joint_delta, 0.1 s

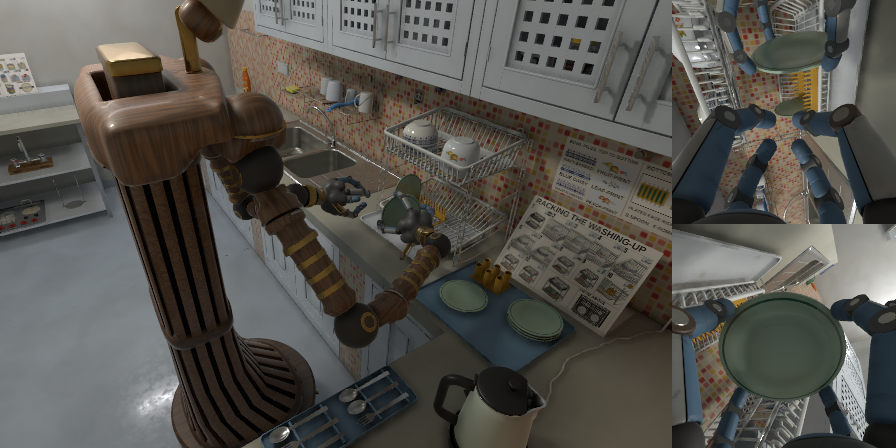R joints 80 45 -96 102 117 -52 -88, 655 -142 190, 29 94 -19, -16 24 96, 153, tips 0 -88 179, 85 -1 179, 1 85 179, -88 0 179. L joints 42 21 -111 135 -49 -96 95, 539 -43 254, 95 2 -31, -22 -63 -74, 35, tips 0 28 179, 27 0 179, 0 -27 179, -28 0 179. Torso joints 406. Base. Camera -224 -1110 980, 44 72 -54, 85 -52 0

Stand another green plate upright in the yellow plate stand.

R454445526473533477413485t500516500i473501499m501474499r526501500 L498499501500499500499500t500500500i499500500m500500500r500500500 B500500500
